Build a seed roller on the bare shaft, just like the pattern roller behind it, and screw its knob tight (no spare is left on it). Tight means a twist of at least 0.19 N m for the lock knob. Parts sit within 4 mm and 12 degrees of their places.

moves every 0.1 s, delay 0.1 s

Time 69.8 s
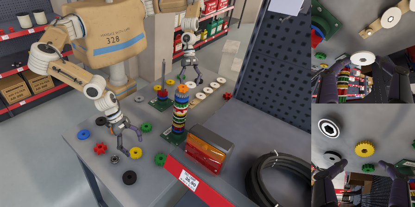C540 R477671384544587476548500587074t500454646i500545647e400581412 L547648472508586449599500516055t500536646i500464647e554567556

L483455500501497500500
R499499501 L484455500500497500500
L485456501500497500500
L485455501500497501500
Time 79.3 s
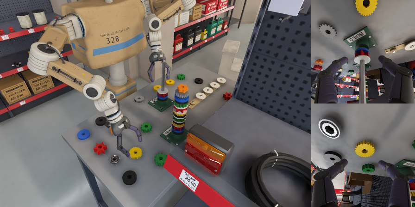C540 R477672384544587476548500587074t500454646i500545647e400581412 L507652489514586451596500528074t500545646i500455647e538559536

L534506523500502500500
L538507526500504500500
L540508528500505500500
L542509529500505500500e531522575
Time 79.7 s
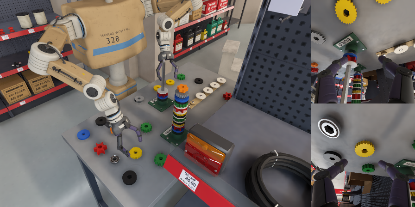C540 R477671384544587476548500587074t500454646i500545647e400581412 L520655497513586451597500525074t500545646i500455647e552563552

L541509529500506500500
L542509529500507500500
L542509529500507500500
L542508529499507500500
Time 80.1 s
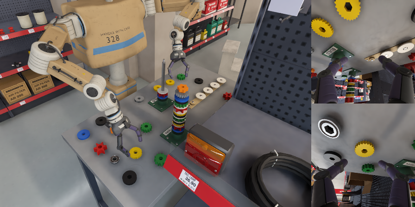C540 R477672384544587476548500587074t500454646i500545647e400580412 L537659509508586450599500517074t500546646i500455647e561572583

L542508529499506499500
L542508527500506499500
L541508526500506500500
L540508526500505500500
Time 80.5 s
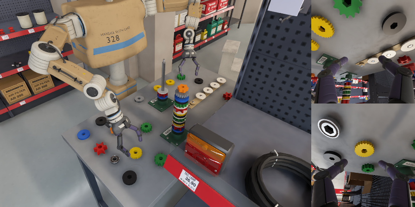C540 R477671384544587475548500587074t500454646i500545647e400580412 L555663520504586449600500508074t500546646i500455647e559578605

L536509525500504499500
L530510520
L521511513
L510513507
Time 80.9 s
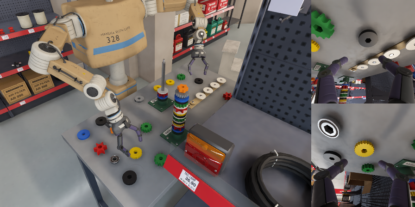C540 R478671384544587475548500587074t500454646i500545647e400580412 L570667530501586449600500502074t500546646i500455647e556580613

L502511503
hold
hold
hold
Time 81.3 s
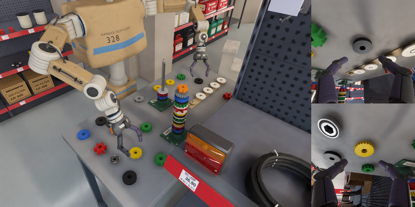C540 R478671384544587475548500587074t500454646i500545647e400580412 L573672531501586449600500502074t500546646i500455647e556582612

hold
L499499500
L498498499
L498498499
hold
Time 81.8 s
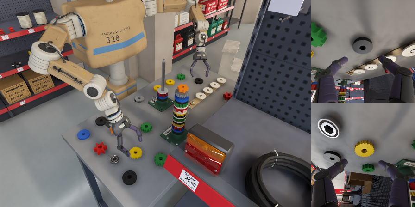C540 R478671384544587475548500587074t500454646i500545647e400580412 L573672531501586449600500502074t500546646i500455647e556582612

hold
R499505502
R500511503
R500516503
R499517502
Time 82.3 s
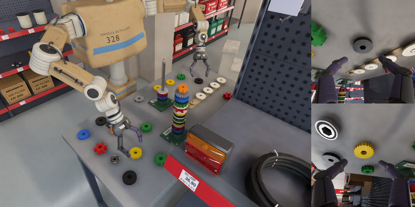C540 R478674385544587475548500587074t500454646i500545647e401582412 L573672531501586449600500502074t500546646i500455647e556582612

R499516501
R498513501
R499507501
hold
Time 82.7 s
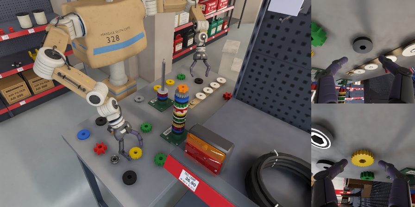C540 R478681385544587476548500587074t500454646i500545647e403586412 L573672531501586449600500502074t500546646i500455647e556582612

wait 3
R498499500
hold
R498499500
hold
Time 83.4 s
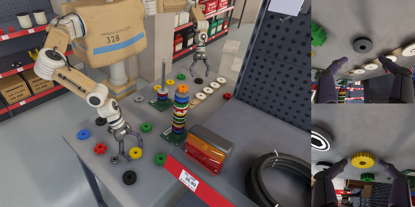C540 R478682385544587475548500587074t500454646i500545647e403587412 L573672531501586449600500502074t500546646i500455647e556582612

hold
Rt500504500i500496500
R499500501i500494500
Ri500497500
Rt500503500i500495500
R498500500t500507499i500490499
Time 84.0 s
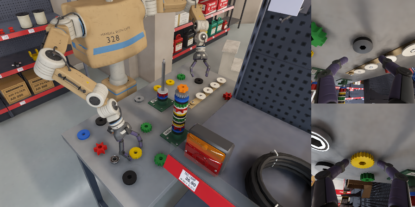C540 R478682385544586476548500587067t500458646i500542646e403587412 L573672531501586449600500502074t500546646i500455647e556582612

Rt500500501i500499500
Rt500505500i500495500
Rt500510501i500495501
Rt500510500i500490501
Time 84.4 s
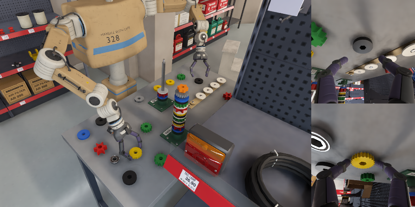C540 R478682385544586476549500587058t500463646i500538646e402587412 L573672531501586449600500502074t500546646i500455647e556582612

Rt500502500i500494500
Rt500503498i500488498
Rt500507498i500485497
hold
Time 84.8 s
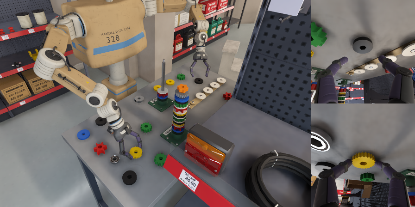C540 R478682385544586476548500587052t500466646i500535646e402587412 L573672531501586449600500502074t500546646i500455647e556582612

Rt500510498i500486497
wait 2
R499498500i500486498
R499497500
R499495500
R499492501
R499488501
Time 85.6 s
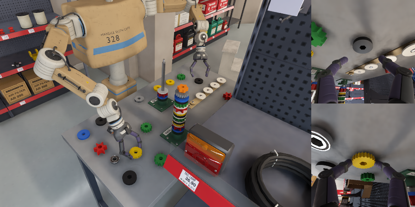C540 R478681385544587476548500587051t500466646i500534646e402587412 L573672531501586449600500502074t500546646i500455647e556582612

R500484501
R500479502
R501476505
R503475511
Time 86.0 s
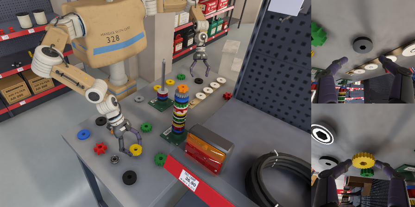C540 R478676385544586475548500588051t500466646i500534646e401583412 L573672531501586449600500502074t500546646i500455647e556582612

R505474517
R507473523500498500500e505484501
R508471527500497500500
R509470530500496500500
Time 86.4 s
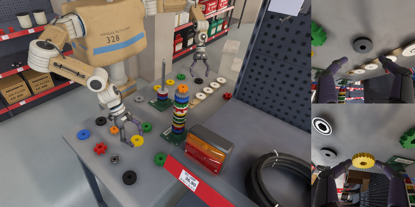C540 R480665391544586475548501588051t500466646i500534646e400577412 L573672531501586449600500502074t500546646i500455647e556582612

R510468531500495500500
R511466532501494500500e511478505
R510468531501494501500
R510467532500494500500
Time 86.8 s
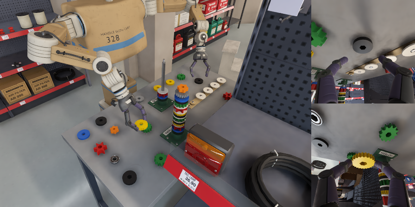C540 R484653404546586478542500591051t500466646i500534646e402569413 L573672531501586449600500502074t500546646i500455647e556582612

R510466532500494500500
R510465532501493500500
R511465532501493501500
R510467531500493500500
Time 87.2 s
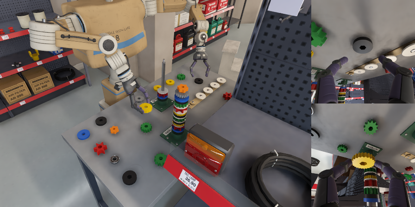C540 R489639417548586483534500594051t500466646i500534646e406561416 L573672531501586449600500502074t500546646i500455647e556582612

R511466533500493500500e513477514
R510467532500493500500
R510466532500494500500
R510465532501494500500
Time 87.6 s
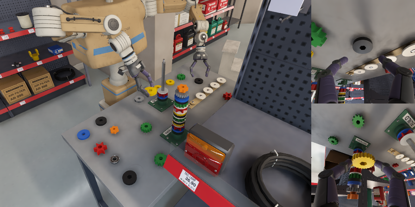C540 R494626430549586487524501597051t500466646i500534646e411552421 L573672531501586449600500502074t500546646i500455647e556583612

R510467532501494500500
R510467532500494500500
R510468533500494500500
R511472535500495500500
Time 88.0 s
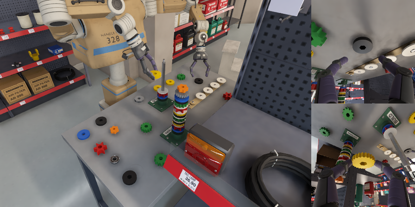C540 R498614442550586491517500599051t500466646i500534646e416543427 L573672531501586449600500502074t500546646i500455647e556583612

R512476537500496500500e518482523
R512484537
R511490537501498500500
R510496533
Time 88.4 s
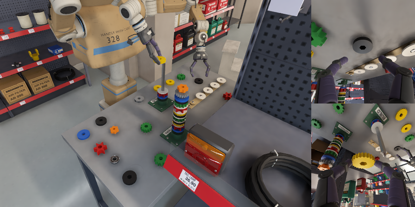C540 R504603459550587494511501599051t500466646i500534646e422536437 L573672531501586449600500502074t500546646i500455647e556582612

R509499528
R507502523
R505505518
R502508511
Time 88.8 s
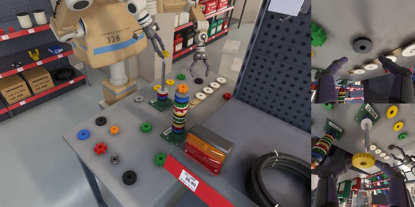C540 R509603471549587495510500600051t500466646i500534646e430535444 L573672531501586449600500502074t500546646i500455647e556582612

R500509504
R498507500
hold
hold
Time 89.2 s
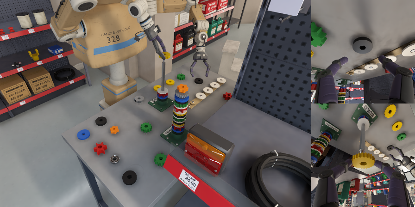C540 R510607473550587495510500600051t500466646i500534646e433536445 L573672531501586449600500502074t500546646i500455647e556582612

hold
hold
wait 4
R497499499
R496501497500500499500
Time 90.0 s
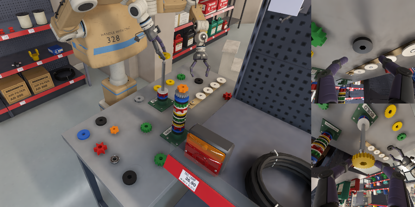C540 R510607473550587495510500600051t500466646i500534646e433537445 L573672531501586449600500502074t500546646i500455647e556582612

R496503497
R497504498500500499500
R498504499
R498504500
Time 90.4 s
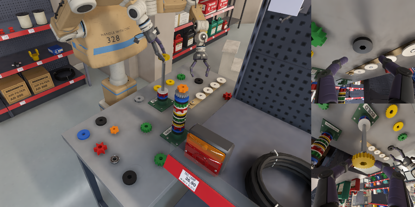C540 R510608472551586495510500600051t500466646i500534646e432537443 L573672531501586449600500502074t500546646i500455647e556582612

R498504500
R498504500
R498504500
R498504500e501501501
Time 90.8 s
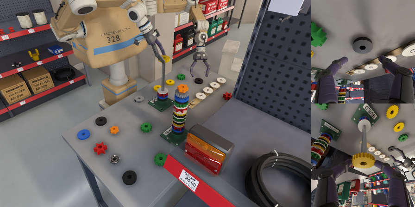C540 R509610472551586495510500600051t500466646i500534646e433539443 L573672531501586449600500502074t500546646i500455647e556582612

R498504501
R498503501
R497504500
R498504500
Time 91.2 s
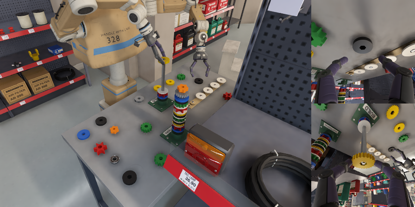C540 R509613472551586495510500600051t500466646i500534646e433539443 L573672531501586449600500502074t500546646i500455647e556582612

R498504500
R498504500
R498504500
R498504500
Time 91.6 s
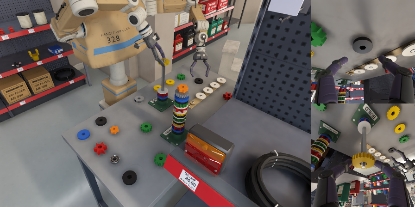C540 R509615472551586495510500600051t500466646i500534646e434540442 L573672531501586449600500502074t500546646i500455647e556582612

R498504500
hold
hold
hold
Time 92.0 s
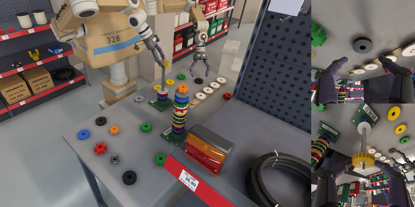C540 R509617472551586495510500600051t500466646i500534646e434541442 L573672531501586449600500502074t500546646i500455647e556582612

R498504500
R498510500
R498518500
R498522500
R498525500t500508499i500485497
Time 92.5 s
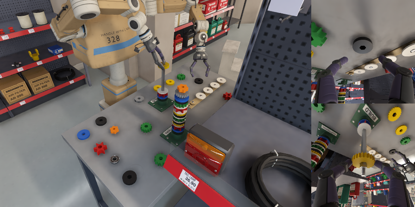C540 R509621472551586495510500600051t500466646i500534646e436544441 L573672531501586449600500502074t500546646i500455647e556582612

R497526500
R497525500
R498525500e508515498
R498525500
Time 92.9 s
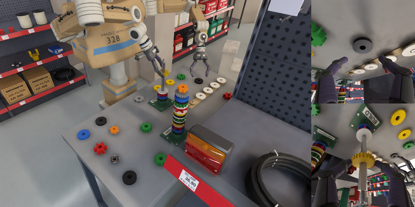C540 R509632472551586495510500600051t500466646i500534646e439550440 L573672531501586449600500502074t500546646i500455647e556582612

R498525500
R498525500
R498525499
R498524500
